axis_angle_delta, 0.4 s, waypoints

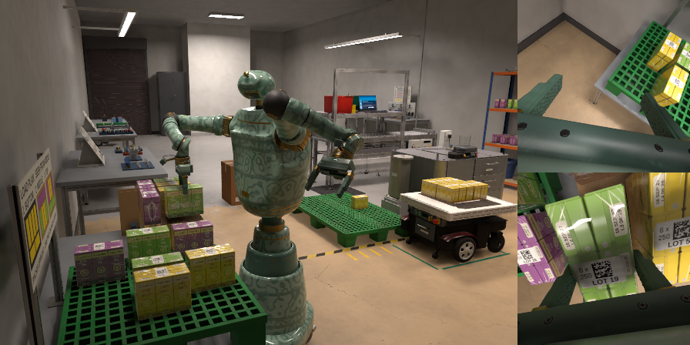R 375 -178 379, 0 0 -100, -23 -97 0, 75. L 220 559 514, 74 16 -66, 21 -98 0, 110. Base. Camera 1082 1409 838, -57 -79 -22, -81 58 0

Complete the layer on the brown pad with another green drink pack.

right position: 0.1 -0.4 0.0; rotation: -0.30 -0.72 0.62 0.7; gripper: 6.3
left position: -0.1 0.1 0.0
base: 0.0 0.0 0.0
